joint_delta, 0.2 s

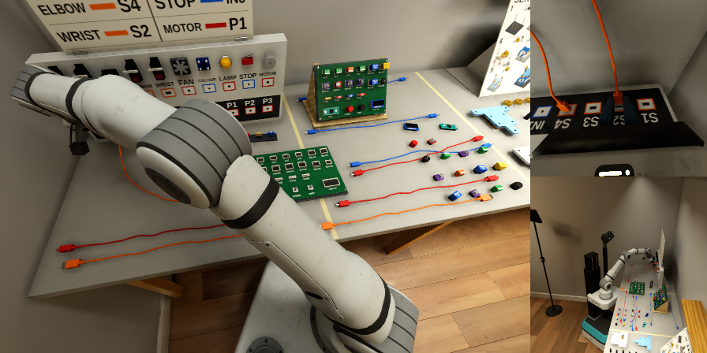R joints -81 44 59 -26 59 59, 265 722 68, 43 25 -87, -52 86 -1, 15. Torso joints 278. Base. Head 21 56. Camera -10 176 498, 52 20 -83, 36 -93 0

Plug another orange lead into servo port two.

R501501499500500499485 B500500500 E500500
